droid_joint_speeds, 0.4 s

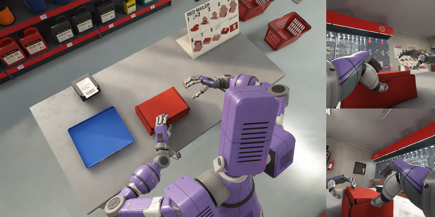R joints 78 66 -91 81 22 61 74, 481 -208 146, 11 90 -43, 52 32 79, 78, tips 15 0 124, 21 93 125, 4 93 125, -12 94 122. L joints 57 48 -87 122 115 43 -42, 421 -20 97, 47 -73 -49, -70 3 -71, 47, tips 15 -16 125, 21 -77 126, 4 -78 126, -13 -78 122. Torso joints 481. Base. Camera 89 331 1235, 32 -29 -90, -58 -81 6

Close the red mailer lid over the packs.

[0.00, 0.00, 0.00, 0.00, 0.00, 0.00, 0.00, 0.18, 0.000, 0.000, 0.000, 0.000, 0.000, 0.000, 0.000, 0.000, 0.000, 0.000, 0.000, 0.000, -0.04, -0.03, 0.00, -0.08, -0.09, -0.01, 0.07, 0.52, 0.000, 0.000, 0.000, 0.000, 0.000, 0.000, 0.000, 0.000, 0.000, 0.001, -0.001, -0.002, 0.000, 0.000, 0.000, 0.000]
